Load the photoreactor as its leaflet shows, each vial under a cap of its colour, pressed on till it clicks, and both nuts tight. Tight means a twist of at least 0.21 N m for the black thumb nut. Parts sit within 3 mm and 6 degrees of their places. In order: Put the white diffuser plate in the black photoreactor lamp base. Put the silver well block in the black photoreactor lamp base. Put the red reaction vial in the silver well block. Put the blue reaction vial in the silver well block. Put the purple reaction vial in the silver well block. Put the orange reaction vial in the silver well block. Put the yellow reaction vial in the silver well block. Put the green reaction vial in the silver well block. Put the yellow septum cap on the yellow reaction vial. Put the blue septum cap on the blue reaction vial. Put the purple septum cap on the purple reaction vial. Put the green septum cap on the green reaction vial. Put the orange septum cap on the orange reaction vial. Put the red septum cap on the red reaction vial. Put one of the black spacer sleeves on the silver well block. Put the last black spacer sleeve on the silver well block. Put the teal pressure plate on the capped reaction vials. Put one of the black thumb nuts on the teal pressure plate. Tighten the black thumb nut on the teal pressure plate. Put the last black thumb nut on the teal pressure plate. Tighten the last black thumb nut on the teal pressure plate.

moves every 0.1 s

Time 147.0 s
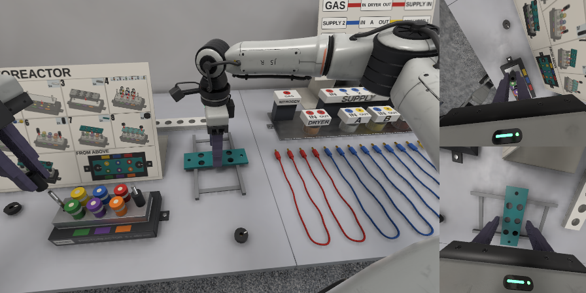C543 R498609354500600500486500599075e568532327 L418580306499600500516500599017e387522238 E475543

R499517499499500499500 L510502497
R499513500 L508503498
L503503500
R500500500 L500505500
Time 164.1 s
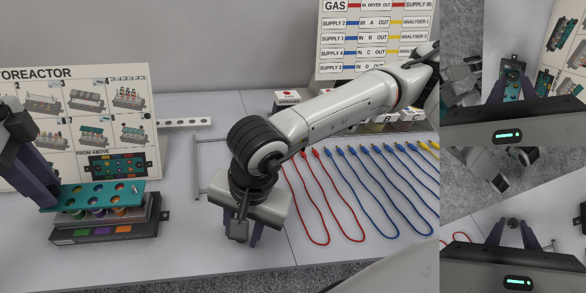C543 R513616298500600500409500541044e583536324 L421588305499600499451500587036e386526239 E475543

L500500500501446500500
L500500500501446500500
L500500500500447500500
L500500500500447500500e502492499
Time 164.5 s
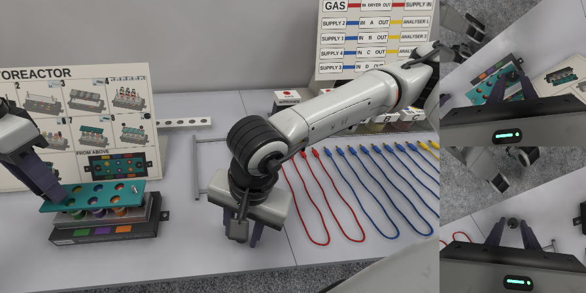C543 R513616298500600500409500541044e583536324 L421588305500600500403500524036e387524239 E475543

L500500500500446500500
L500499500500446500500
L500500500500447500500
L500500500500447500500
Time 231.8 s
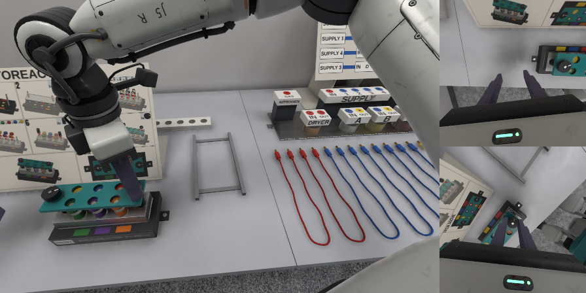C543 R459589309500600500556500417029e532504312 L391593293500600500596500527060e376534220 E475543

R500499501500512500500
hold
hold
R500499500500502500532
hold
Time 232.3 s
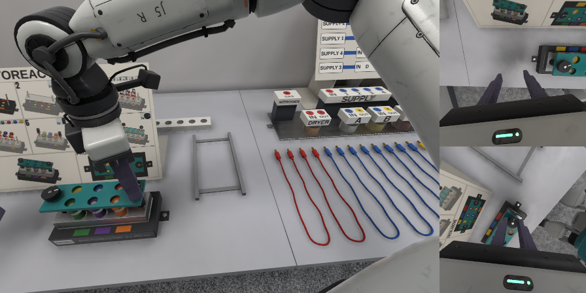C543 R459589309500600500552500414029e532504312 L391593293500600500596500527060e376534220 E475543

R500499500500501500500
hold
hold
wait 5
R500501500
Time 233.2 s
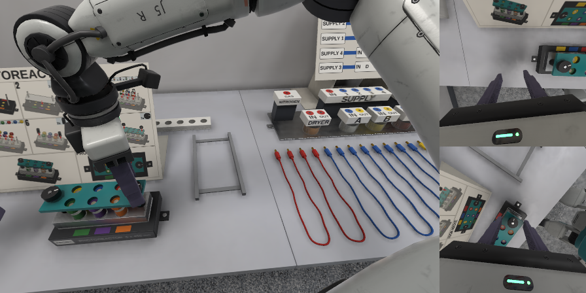C543 R459589309500600500551500414061e532503312 L391593293500600500596500527060e376534220 E475543

hold
hold
hold
R501489500 L494486501500494500500
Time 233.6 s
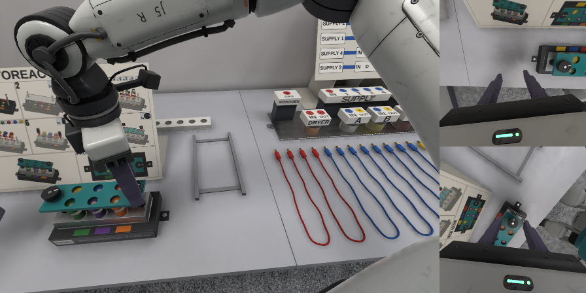C543 R459589309500600500551500414061e532504312 L391592293500600500596500528060e376534220 E475543

R504479502 L487474502500486500500
R517474510 L475475504500476500500
R531477518 L465486507500469500500
R542487524 L464504508500467500500
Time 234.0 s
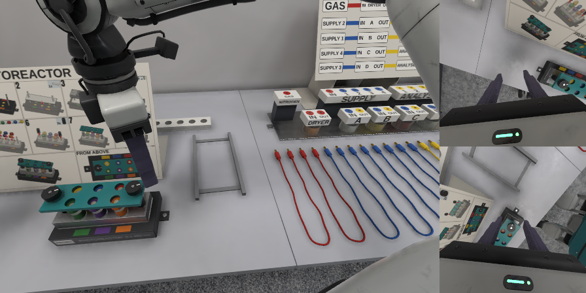C543 R468578314500600500551500414061e540499312 L379584295500600501578499562060e377531221 E475543

R548499527 L469519505500470500500
R549510529 L480523502500479500500
R547517528 L491519501500489501500e499504498
R542524524 L497511501500496501500e500499500
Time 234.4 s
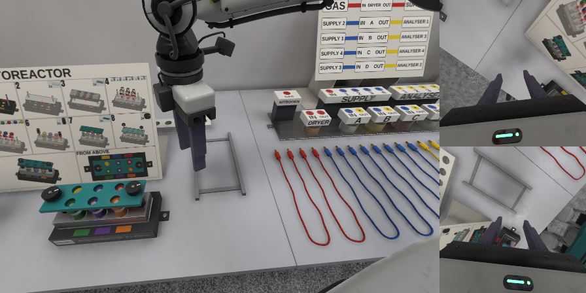C543 R489584327499600500551500414061e561502317 L372592296500600500559500581060e377534222 E475543

R534527519 Le500500500
R523523512 L500500500
R512516506
R505509502
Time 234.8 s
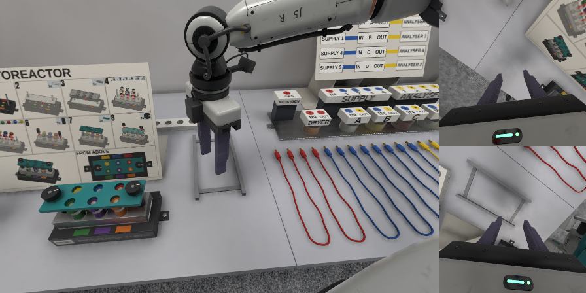C543 R498593331500600500551500414061e569507319 L372592296500600500559500581060e377534222 E475543

hold
hold
hold
hold
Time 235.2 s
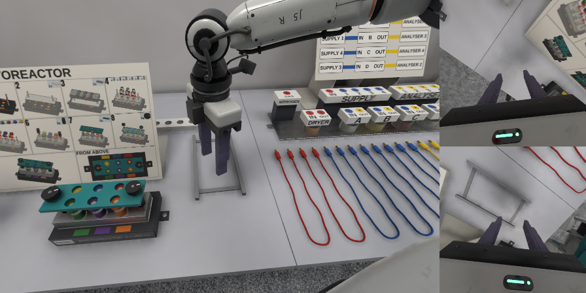C543 R498593331500600500551500414061e569507319 L372592296500600500559500581060e377534222 E475543

hold
hold
hold
hold
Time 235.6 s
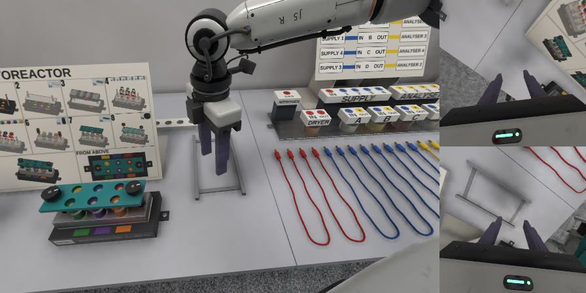C543 R498593332500600500551500414061e569507319 L372592296500600500559500581060e377534222 E475543

done
